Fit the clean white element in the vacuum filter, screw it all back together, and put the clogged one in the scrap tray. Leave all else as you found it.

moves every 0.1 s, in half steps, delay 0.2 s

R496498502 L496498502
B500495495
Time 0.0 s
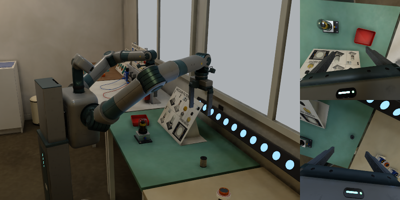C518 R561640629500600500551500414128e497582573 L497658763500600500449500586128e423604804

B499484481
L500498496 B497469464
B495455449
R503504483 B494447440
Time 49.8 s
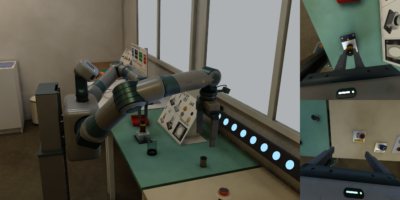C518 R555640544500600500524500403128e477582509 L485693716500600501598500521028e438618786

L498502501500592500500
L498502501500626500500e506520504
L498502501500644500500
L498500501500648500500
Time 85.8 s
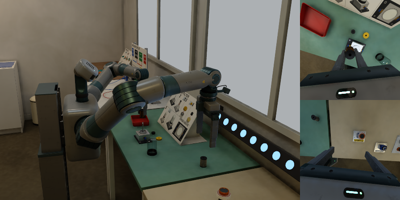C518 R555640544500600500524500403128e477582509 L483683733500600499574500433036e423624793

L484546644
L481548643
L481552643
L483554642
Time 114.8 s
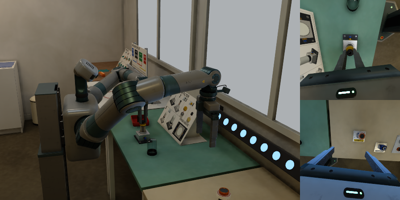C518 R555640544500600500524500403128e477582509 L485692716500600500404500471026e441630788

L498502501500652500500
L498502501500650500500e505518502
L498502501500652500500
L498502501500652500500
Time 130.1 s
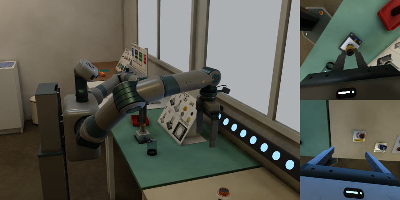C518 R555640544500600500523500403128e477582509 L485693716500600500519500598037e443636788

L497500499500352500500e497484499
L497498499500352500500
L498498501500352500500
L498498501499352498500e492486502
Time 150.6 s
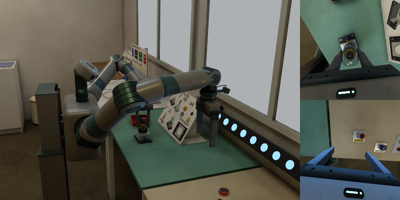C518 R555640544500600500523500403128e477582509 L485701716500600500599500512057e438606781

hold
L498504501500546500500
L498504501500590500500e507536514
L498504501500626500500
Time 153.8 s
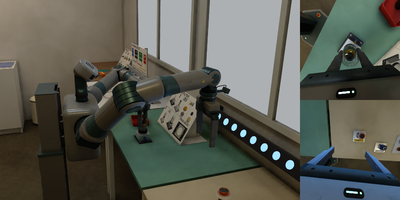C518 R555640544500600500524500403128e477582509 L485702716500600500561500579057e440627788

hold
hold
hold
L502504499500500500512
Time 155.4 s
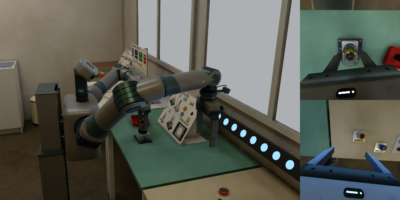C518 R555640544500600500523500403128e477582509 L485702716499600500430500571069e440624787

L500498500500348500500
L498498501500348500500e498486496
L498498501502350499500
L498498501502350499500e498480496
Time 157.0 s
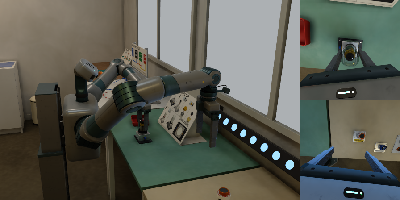C518 R555640544500600500523500403128e477582509 L485702716500600500560500420057e438614784

L499498498500584500490e505508502
L497498499500618500490
L497498499500634500500
L497498499500638500500e503516505
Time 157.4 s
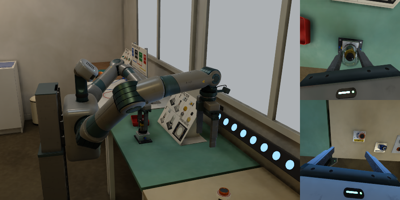C518 R555640544500600500524500403128e477582509 L485702716500600500541500409057e439615785

L498498501500640500500
L498498501500640500500e504514503
L498498501500642500500
L498498501500642500500e501514506
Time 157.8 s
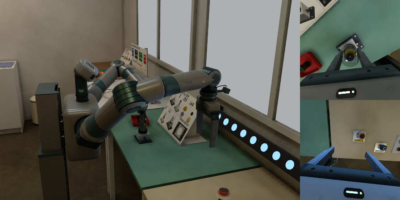C518 R555640544500600500523500403128e477582509 L485702716500600500468500405057e439618785

L498498501500642500500
L498498501500642500500e504512503
L498498501500642500500
L499498503500642500500e504514503
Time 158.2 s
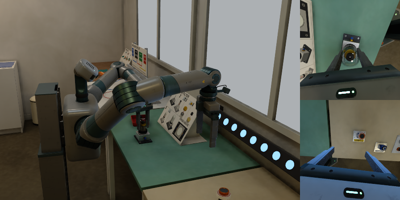C518 R555640544500600500523500403128e477582509 L485702716500600500410500455057e439620786

L499498503500640500500
L499498503500640500500e504512500
L501498502500640500500
L501498502500642500500e504510500
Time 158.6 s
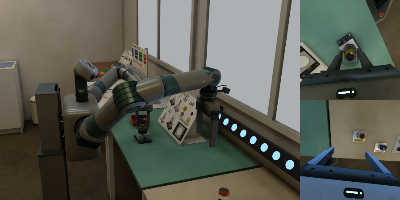C518 R555640544500600500524500403128e477582509 L485702716500600500405500531057e440623787

L501498502500642500500
L501498502500642500500
L501498502500642500500e504512500
L501498502500642500500
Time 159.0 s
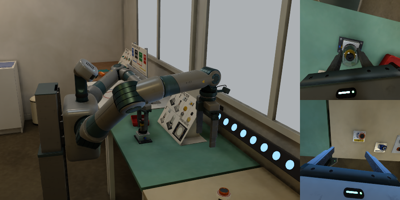C518 R555640544500600500524500403128e477582509 L485702716500600500454500589057e440625787

L501498502500642500500
L501498502500640500500e504512500
L502498499500634500500
L502498499500598500500
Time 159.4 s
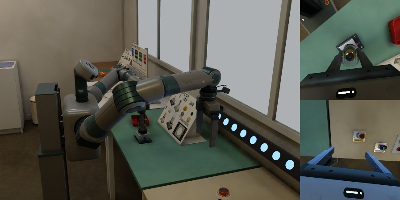C518 R555640544500600500524500403128e477582509 L485702716500600500530500595057e440627788

hold
L502498499500524500500
hold
hold
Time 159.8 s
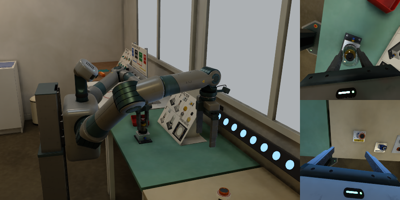C518 R555640544500600500524500403128e477582509 L485702716500600500573500569057e440628788

hold
L502498499500498500512
L502498499500490500500
L499500498501452502500e504490498
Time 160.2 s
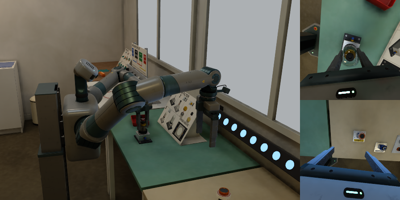C518 R555640544500600500524500403128e477582509 L485702716500600500574500567066e440628788

L497500499500408500500
L496498500500374500500
L498498501500358500500e500486496
L498498501500352500500
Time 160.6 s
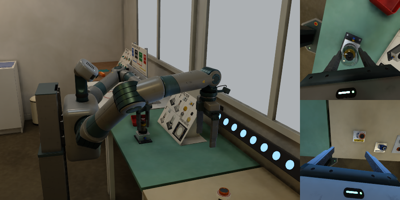C518 R555640544500600500523500403128e477582509 L485702716500600500552500585069e440627788

L498498501500350500500
L497498499500348500500e502486495
L497498499500348500500
L497498499500350500500e500482496
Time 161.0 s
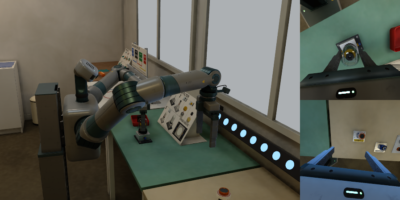C518 R555640544500600500523500403128e477582509 L485702716500600500474500597069e440625787

L498500501500350500500
L498498501500350500500e498484496
L498498501499350498500
L498498501499350498500e497484495
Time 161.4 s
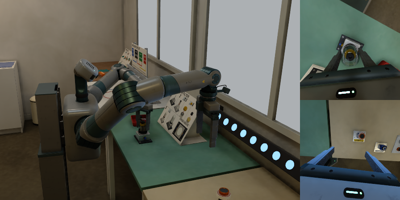C518 R555640544500600500524500403128e477582509 L485702716499600500411499546069e440623787

L497498499500350500500
L499498498500348500500
L497500499500348500500e500484496
L500500500500348500500
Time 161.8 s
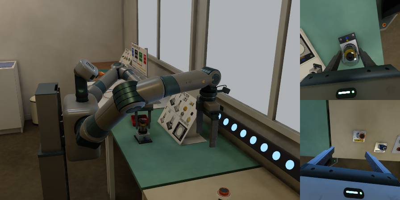C518 R555640544500600500524500403128e477582509 L485702716500600500406500466069e439620786

L498498501500350500500e499480494
L498498501500350500500
L498498501502350499500
L498498501502350499500e503482492
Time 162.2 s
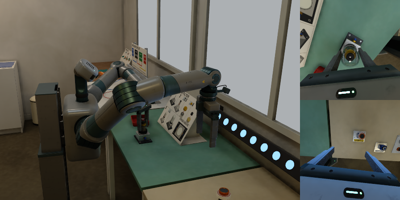C518 R555640544500600500524500403128e477582509 L485702716500600499472499404069e439618785

L497498499502354499500
L497498499500384500500
L497498499500418500460e502488495
L498500501500456500460
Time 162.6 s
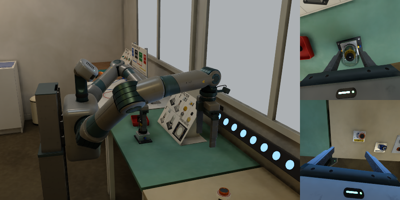C518 R555640544500600500523500403128e477582509 L485702716500600500541500409069e439615785

L498500501500486500460
L500500500500536500490
L500500500499584498490e500512504
L500500500499618498490
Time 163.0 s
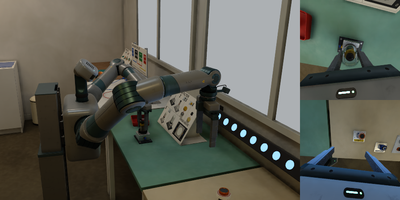C518 R555640544500600500524500403128e477582509 L485702716500600500562500422057e439614784

L500500500500636500500
L500500500500640500500e504518504
L500500500500642500500
L500500500500642500500e503516505
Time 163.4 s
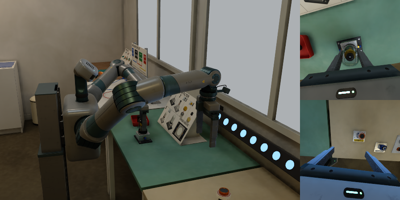C518 R555640544500600500523500403128e477582509 L485702716500600500496500400057e439617785

L498500501500642500500
L498500501500642500500e502514504
L498500501500642500500
L498500501500642500500e502512504
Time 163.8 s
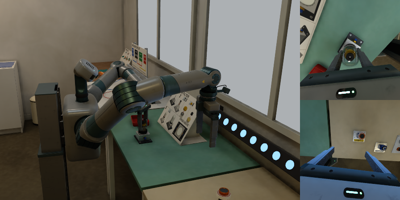C518 R555640544500600500523500403128e477582509 L485702716500600500427500431057e439620786

L498500501500642500500
L498500501500642500500
L500500500500642500500e505514502
L500500500500640500500
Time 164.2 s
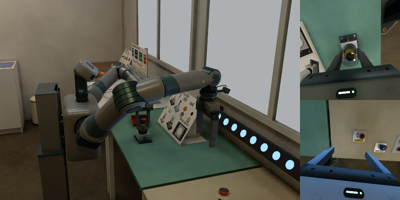C518 R555640544500600500524500403128e477582509 L485702716500600500400500493057e439622787

L500500500500640500500
L501500502500640500500e504512500
L501500502500642500500
L501500502500642500500
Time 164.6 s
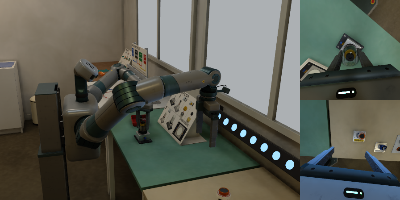C518 R555640544500600500524500403128e477582509 L485702716500600500424500565057e440624787

L501500502500642500500e506512499
L501500502500642500500
L500500500500642500500
L500500500502640499500e506510499
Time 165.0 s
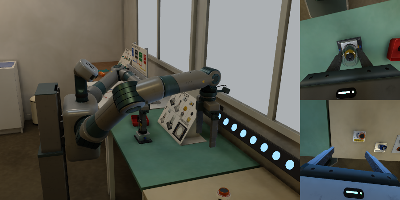C518 R555640544500600500524500403128e477582509 L485702716500600500501500600057e440626788

L500500500502634499500
L500500500502598499500
hold
L500500500502524499500
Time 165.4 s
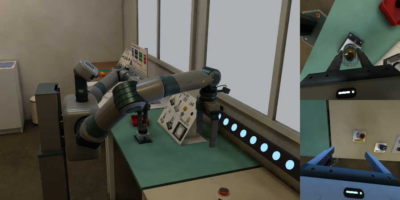C518 R555640544500600500523500403128e477582509 L485702716500600500562500579057e440628788

hold
hold
hold
L500500500502498499512
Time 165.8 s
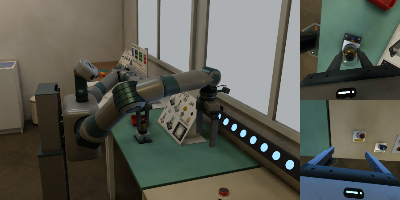C518 R555640544500600500524500403128e477582509 L485702716500600500574500567057e440628788

L500500500502490499500
L500500500500452500500
L498498501500408500500e501488497
L498498501500374500500
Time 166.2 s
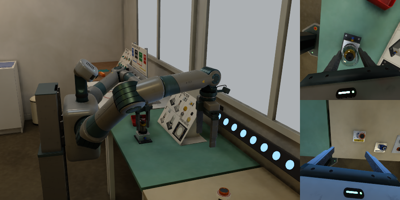C518 R555640544500600500523500403128e477582509 L485703716500600500572500569069e441628788

L497498499500358500500
L497498499500352500500e500486496
L497498499500350500500
L498498501500348500500e498484496
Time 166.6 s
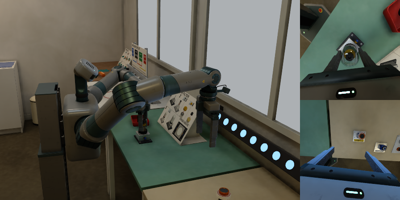C518 R555640544500600500524500403128e477582509 L485703716500600500515500599069e440626787

L498498501500348500500
L498498501500350500500e498484496
L497500499500350500500
L497498499500350500500
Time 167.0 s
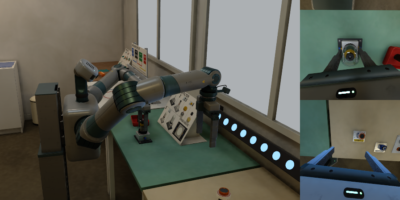C518 R555640544500600500524500403128e477582509 L485702716500600500437500578069e440624787

L500498500500348500500e500484496
L498498501500348500500
L498498501500350500500
L497498499501350497500e498484496
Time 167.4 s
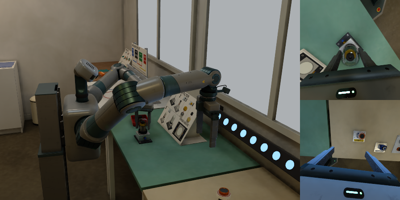C518 R555640544500600500524500403128e477582509 L485703716499600500400499506069e440622786

L497500499502350499500
L498500501502350499500e503480492
L500498500500350500500
L500498500499350498500e497482495
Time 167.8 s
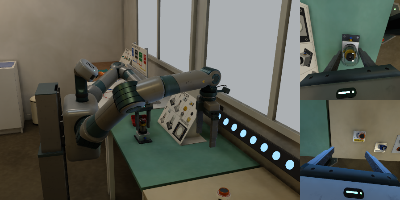C518 R555640544500600500524500403128e477582509 L485703716500600500428500431069e439619786

L498498501499348498500
L498498501500348500500e499482494
L497498499500354500500
L497498499500384500500
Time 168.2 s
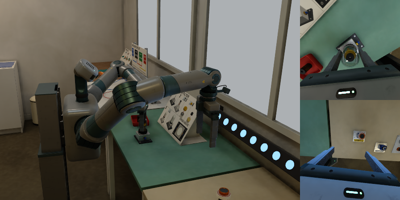C518 R555640544500600500523500403128e477582509 L485703716500600500503500400069e439617785

L498498501500420500460
L498500501500456500460
L498500501500488500460
L497500499500540500490e504500498
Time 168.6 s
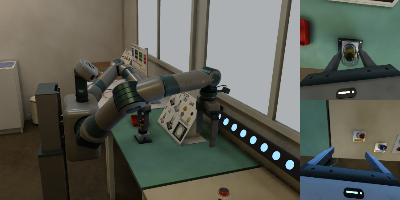C518 R555640544500600500524500403128e477582509 L485702716500600500560500420057e439615785

L497500499500590500490
L497500499500626500490
L497500499500642500500e504516504
L498500501500648500500
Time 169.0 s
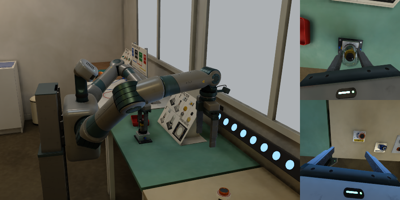C518 R555640544500600500524500403128e477582509 L485702716500600500540500408056e439616785

L498500501500650500500e505514502
L498500501500652500500
L498500501500652500500
L498500501500652500500e503516505
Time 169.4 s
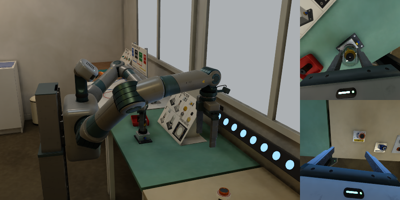C518 R555640544500600500523500403128e477582509 L485703716500600500461500408056e439618786

L498500501500652500500
L498500501500652500500e504512503
L498500501500652500500
L499500503500652500500e504514503
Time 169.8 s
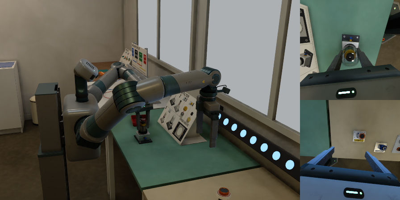C518 R555640544500600500523500403128e477582509 L485703716500600500406500467056e439621786

L499500503500652500500
L501500502500652500500e505514502
L501500502500652500500
L501500502500650500500e504510500
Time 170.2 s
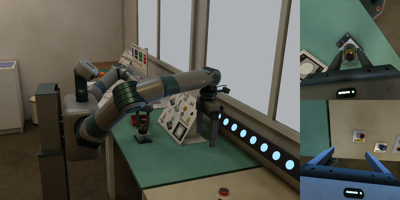C518 R555640544500600500524500403128e477582509 L485703716500600500412500548056e440624787

L501500502500650500500
L501500502500652500500
L501500502500650500500e504516503
L501500502500638500500
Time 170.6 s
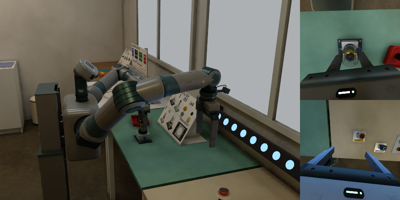C518 R555640544500600500524500403128e477582509 L485703716500600500486500599056e440626787

L500500500500624500500
L500500500500608500500e505504497
L498500501500594500500
L498500501500570500500
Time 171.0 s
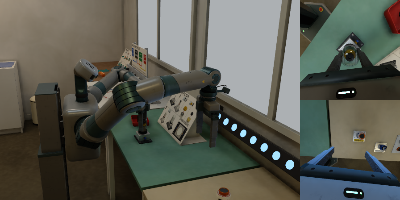C518 R555640544500600500523500403128e477582509 L485703716500600500545500589057e441628788

hold
hold
hold
hold
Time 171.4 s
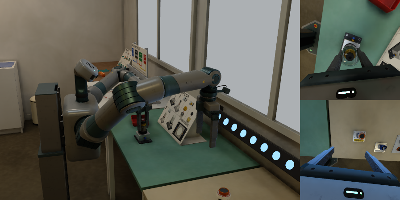C518 R555640544500600500523500403128e477582509 L485703716500600500572500570057e441628788

hold
L499498503500506500534
hold
hold
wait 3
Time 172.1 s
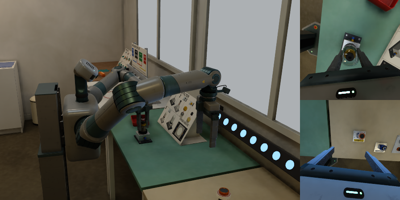C518 R555640544500600500523500403128e477582509 L485703716500600500572500569071e441628788

hold
hold
L497488499500496500500
L497466499500486500500
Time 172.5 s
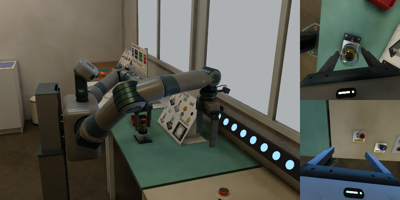C518 R555640544500600500524500403128e477582509 L485703716500600500574500568090e441628788

L497434499500474500500
L497402499500460500500
L495378498500452500500e481436489
L490364498500446500500e478426486
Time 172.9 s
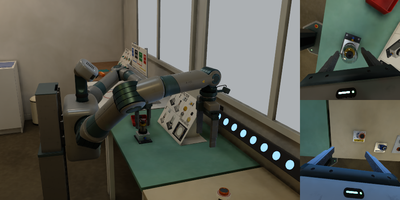C518 R555640544500600500524500403128e477582509 L485695716500600500565500576090e439624787

L471366492500444500500e472424485
L446378482500444500500e463430489
L418404474500444500500e457438490
L392434466500444500500e452448493
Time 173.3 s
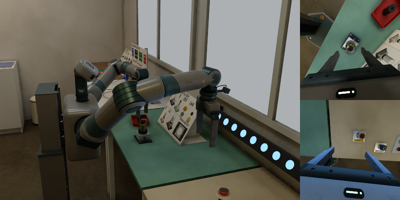C518 R555640544500600500524500403128e477582509 L481672714500600500536500593090e435612785

L389466465501448502500e454460498
L403496470501456502500e466474499
L430512481499468503500
L459512489499480503500
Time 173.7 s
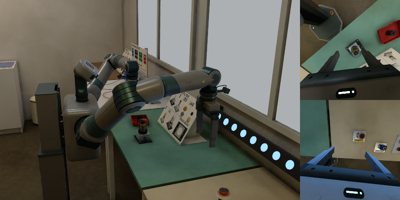C518 R555640544500600500523500403128e477582509 L465666709501600501509499600090e427605784

hold
L492502497
hold
L497500499
